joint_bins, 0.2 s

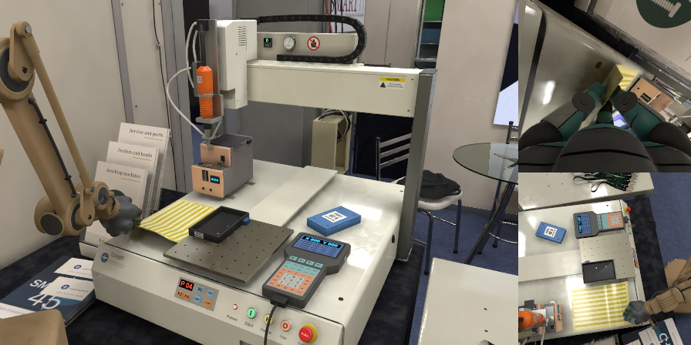R joints -62 38 162 -6 44 16, 321 506 40, 40 59 -70, 50 49 71, 0, tips 0 -11 120, 8 5 119, -8 5 119. Torso joints 178. Camera 324 -603 595, 30 88 -36, 95 -33 -1

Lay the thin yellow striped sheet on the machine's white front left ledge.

131 127 129 136 127 116 0 128 128 128 128 128 128 128 128 128 128
